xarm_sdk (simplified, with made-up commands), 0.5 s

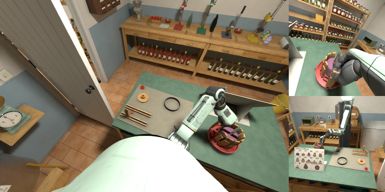R 432 -500 207, 16 -21 -96, -80 -60 0, 3, tips 20 46 149, 32 67 150, 9 69 149, -14 51 67. Base. Camera 104 1 895, 59 2 -80, 3 -100 0
arm.set_servo_cartesian([431.6, -500.1, 206.9, 179.8, -15.3, -52.7])
arm.set_gripper_position(22)
arm.move_thumb(20.0, 45.7, 148.8)
arm.move_index(31.5, 67.0, 150.2)
arm.move_middle(9.2, 68.6, 149.5)
arm.move_ring(-14.2, 51.5, 67.1)
base.move(0.0, 0.0, 0.0)

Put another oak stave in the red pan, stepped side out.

arm.set_servo_cartesian([418.4, -540.3, 191.9, 179.2, -15.5, -60.5])
arm.set_gripper_position(0)
arm.move_thumb(22.6, 71.5, 138.1)
arm.move_index(27.8, 53.4, 144.5)
arm.move_middle(7.7, 56.8, 143.8)
arm.move_ring(-14.3, 51.5, 67.0)
base.move(-0.1, 0.0, 0.0)
